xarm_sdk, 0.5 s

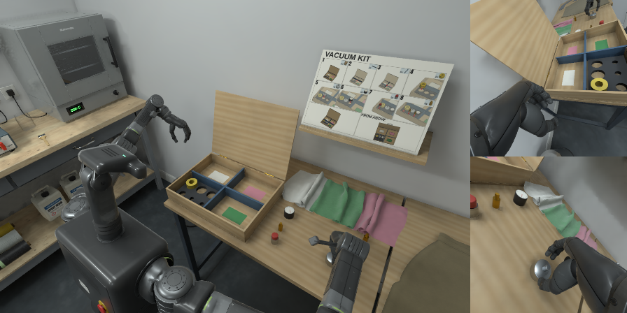R 518 -492 49, -1 0 -100, 94 34 -1, 49, tips 15 17 125, 23 81 126, 6 81 125, -10 41 65, -21 39 60. L 636 365 178, -15 -9 -98, -57 82 1, 31, tips 15 -23 124, 21 -70 125, 4 -70 125, -12 -70 121, -27 -72 109. Base. Camera -85 -551 903, 63 49 -60, 58 -81 -6
right.set_servo_cartesian([517.9, -492.3, 48.7, -179.7, -0.1, 109.6])
right.set_gripper_position(435)
right.move_thumb(14.7, 17.1, 124.6)
right.move_index(23.2, 81.1, 125.6)
right.move_middle(5.9, 81.3, 125.4)
right.move_ring(-10.0, 40.7, 65.4)
right.move_little(-21.1, 38.7, 59.7)
left.set_servo_cartesian([635.5, 365.1, 177.6, 179.5, -10.1, -144.9])
left.set_gripper_position(278)
left.move_thumb(15.2, -23.4, 124.0)
left.move_index(21.0, -70.0, 125.3)
left.move_middle(3.9, -69.7, 125.5)
left.move_ring(-12.4, -70.4, 121.2)
left.move_little(-27.1, -72.1, 109.5)
base.move(0.0, 0.0, 0.0)

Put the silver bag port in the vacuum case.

right.set_servo_cartesian([518.9, -492.5, 43.4, -179.7, -0.1, 109.6])
right.set_gripper_position(322)
right.move_thumb(15.1, 23.7, 123.3)
right.move_index(23.2, 70.8, 125.2)
right.move_middle(5.8, 70.7, 124.5)
right.move_ring(-10.0, 40.7, 64.7)
right.move_little(-20.7, 38.7, 59.6)
left.set_servo_cartesian([635.6, 365.0, 177.4, 179.5, -10.2, -144.9])
left.set_gripper_position(279)
left.move_thumb(15.2, -22.8, 124.2)
left.move_index(21.0, -70.1, 125.5)
left.move_ring(-12.3, -70.8, 121.7)
left.move_little(-27.2, -72.2, 109.5)
